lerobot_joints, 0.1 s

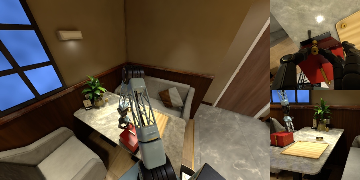R joints 22 47 10 118 -25 17 106, 600 -135 161, 0 0 -100, -13 -99 0, 21, tips 0 -24 175, 30 95 176, 0 20 177, -30 94 176. Torso joints 667. Base. Camera 11 149 1089, 67 -50 -55, -60 -80 0
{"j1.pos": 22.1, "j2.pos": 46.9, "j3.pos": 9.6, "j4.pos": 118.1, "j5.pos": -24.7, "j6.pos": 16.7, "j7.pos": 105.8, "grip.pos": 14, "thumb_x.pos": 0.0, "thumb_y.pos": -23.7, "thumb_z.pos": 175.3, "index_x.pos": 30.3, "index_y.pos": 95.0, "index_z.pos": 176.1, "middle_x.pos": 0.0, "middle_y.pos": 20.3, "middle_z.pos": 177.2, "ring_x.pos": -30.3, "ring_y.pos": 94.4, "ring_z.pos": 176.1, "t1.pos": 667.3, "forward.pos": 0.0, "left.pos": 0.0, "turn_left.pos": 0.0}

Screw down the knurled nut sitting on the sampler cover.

{"j1.pos": 18.2, "j2.pos": 46.3, "j3.pos": 4.9, "j4.pos": 118.4, "j5.pos": -12.8, "j6.pos": 15.6, "j7.pos": 120.0, "grip.pos": 4, "thumb_x.pos": 0.0, "thumb_y.pos": -18.7, "thumb_z.pos": 173.3, "index_x.pos": 30.3, "index_y.pos": 94.1, "index_z.pos": 176.4, "middle_x.pos": 0.0, "middle_y.pos": 12.2, "middle_z.pos": 174.2, "ring_x.pos": -30.3, "ring_y.pos": 94.4, "ring_z.pos": 176.1, "t1.pos": 667.2, "forward.pos": 0.0, "left.pos": 0.0, "turn_left.pos": 0.0}
